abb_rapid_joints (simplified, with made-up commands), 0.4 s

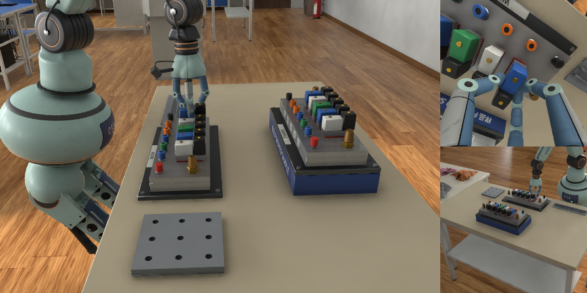R joints 27 13 126 3 30 -119, 325 -187 915, 2 -7 -100, 0 100 -7, 16, tips 0 -23 147, 5 11 141, -6 11 142. Torso joints 255. Base. Camera 376 -1178 1294, 2 90 -44, 100 -3 -2
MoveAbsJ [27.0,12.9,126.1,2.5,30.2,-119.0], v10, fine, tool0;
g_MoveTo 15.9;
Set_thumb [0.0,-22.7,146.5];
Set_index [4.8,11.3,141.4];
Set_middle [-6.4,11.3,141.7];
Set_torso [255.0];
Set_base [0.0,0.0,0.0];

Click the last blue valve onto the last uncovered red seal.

MoveAbsJ [26.7,14.0,126.3,1.8,29.0,-118.5], v20, fine, tool0;
g_MoveTo 0.8;
Set_thumb [0.0,2.3,133.6];
Set_index [-8.2,-4.7,129.4];
Set_middle [7.6,-4.7,129.6];
Set_base [0.1,0.0,0.0];
